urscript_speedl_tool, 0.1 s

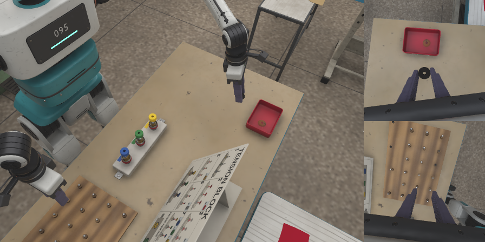R -317 775 273, 0 100 0, -88 0 47, 42. L 240 814 675, 24 97 -7, -30 0 -96, 33. Base. Camera 915, 3 83 56, 100 -3 0

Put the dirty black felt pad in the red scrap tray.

speedl(in_tool([0.000, 0.000, 0.000, 0.00, 0.00, 0.00]), a=5) # right
rq_move(172) # right
speedl(in_tool([0.137, -0.038, 0.089, -0.08, 0.16, 0.19]), a=5) # left
rq_move(201) # left
set_base([0.000, 0.000, 0.00])
